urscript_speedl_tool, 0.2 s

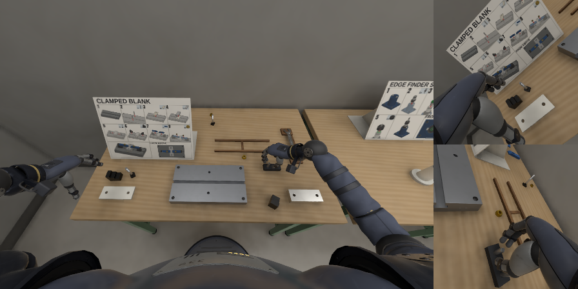R 247 632 362, 0 100 0, -70 0 71, 27, tips 15 25 125, 24 68 125, 6 68 126, -10 40 66, -21 39 59. L -434 490 220, 0 100 0, -16 0 -99, 96, tips 15 12 123, 21 -106 124, 4 -106 125, -13 -107 122, -28 -104 102. Base. Camera 683, 0 80 59, 100 0 0

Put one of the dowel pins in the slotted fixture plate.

speedl(in_tool([0.003, -0.003, 0.046, 0.00, 0.00, 0.00]), a=5) # right
rq_move(181) # right
set_thumb([0.000, 0.000, 0.000]) # right
set_index([0.000, 0.000, 0.000]) # right
set_middle([0.000, 0.000, 0.000]) # right
set_ring([0.000, 0.000, 0.000]) # right
set_little([0.000, 0.000, 0.000]) # right
speedl(in_tool([0.000, 0.000, 0.000, 0.00, 0.00, 0.00]), a=5) # left
rq_move(0) # left
set_thumb([0.000, 0.000, 0.000]) # left
set_index([0.000, 0.000, 0.000]) # left
set_middle([0.000, 0.000, 0.000]) # left
set_ring([0.000, 0.000, 0.000]) # left
set_little([0.000, 0.000, 0.000]) # left
set_base([0.000, 0.000, 0.00])
